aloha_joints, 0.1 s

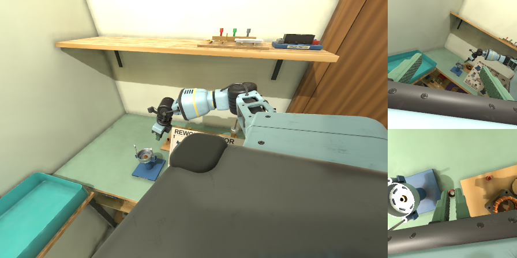R joints 89 71 -92 91 -100 55 13, 517 -471 130, 35 5 -93, 16 -99 1, 12. L joints 3 43 65 137 -56 75 -7, 273 349 470, 62 -78 -7, -75 -62 21, 110. Torso joints 495. Base. Head -61 39. Camera 85 -75 631, 38 -68 -63, -87 -49 0
[0.058, 0.744, 1.129, 2.397, -0.973, 1.312, -0.121, 1.00, 1.559, 1.241, -1.604, 1.584, -1.743, 0.957, 0.227, 0.11, 0.495, 0.000, 0.000, 0.000, -1.063, 0.676]

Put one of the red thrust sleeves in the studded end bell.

[0.059, 0.745, 1.129, 2.397, -0.973, 1.312, -0.120, 1.00, 1.607, 1.215, -1.588, 1.732, -1.911, 1.102, 0.701, 0.06, 0.495, 0.000, 0.000, 0.000, -1.062, 0.676]
